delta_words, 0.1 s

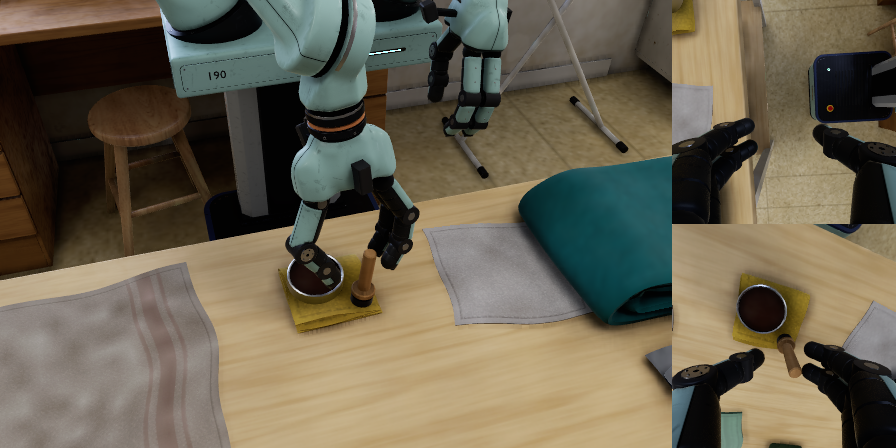R 22 551 548, 13 99 -8, 87 -7 49, 50, tips 0 -37 177, 15 35 178, -15 35 178. L 166 528 844, -18 98 -5, -27 0 96, 71, tips 0 48 177, 15 -46 178, -15 -46 178. Camera 630, 0 67 74, 100 0 0

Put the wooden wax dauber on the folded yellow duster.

R up 7 open 1t500500500i500500500m500500500 L open 1t500500500i500500500m500500500
